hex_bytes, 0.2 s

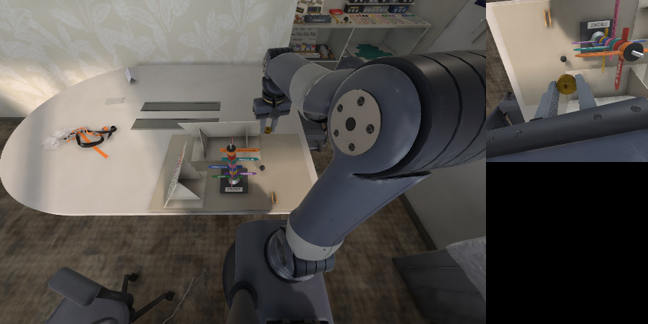R 91 425 432, 0 100 0, -98 0 -22, 28. Base. Head 0 56. Camera 818, 0 83 56, 100 0 0

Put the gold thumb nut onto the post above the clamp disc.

7F08B17E580280165CFF6800800800800800
